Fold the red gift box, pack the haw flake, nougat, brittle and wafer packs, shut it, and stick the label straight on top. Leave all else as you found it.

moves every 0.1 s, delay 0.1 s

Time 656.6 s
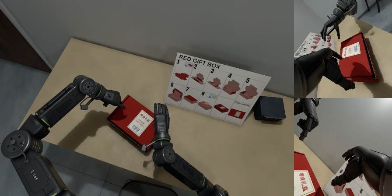C567 R515711317495569572496428569079t513493604i518585605m503586605r490585603l477585587e578726228 L462715328503600502401503513057t514508604i513414605m505464562r491466556l482467550e396667271

R531485484507494501500 L473481488499489492500
R531486484507494500500t500499500 L474482488499489492500
R532486484507495500500 L474481488499489492500
R532486485507494501500e536488477 L474482489500489493500
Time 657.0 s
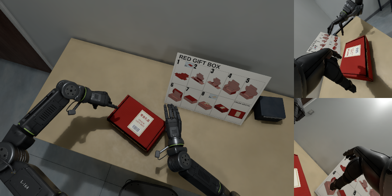C567 R526706313489564576491423563081t512490603i518589604m503589605r490590602l476588586e592722222 L454709324512599503401512500061t513511603i512411603m505464562r491466556l482467550e388664260

R532486486506494501500 L474483489499489493500
R528488486506494501500 L476484490499490493500
R524489488505496500500 L479486491499491494500
R519492490504497500500 L484489492500493495500
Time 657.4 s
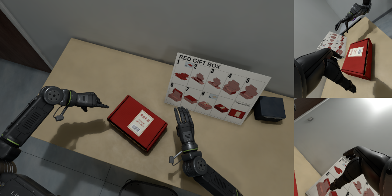C567 R536702308483558580488418556081t512490603i518589604m503589605r490590602l476588586e603717214 L445703321520598504403521487061t512511603i512411603m505464562r491466556l482467550e383662251

R514493493503498500500 L488491494500495497500
R509496496502498501500 L494494496500497498500
hold
hold
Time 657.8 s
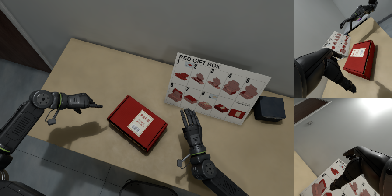C567 R540700306481555581487416553081t512490603i518589604m503589605r490590602l476588586e607715211 L441700320524597506405524481061t512511603i512411603m505464562r491466556l482467550e381661247

hold
hold
hold
hold
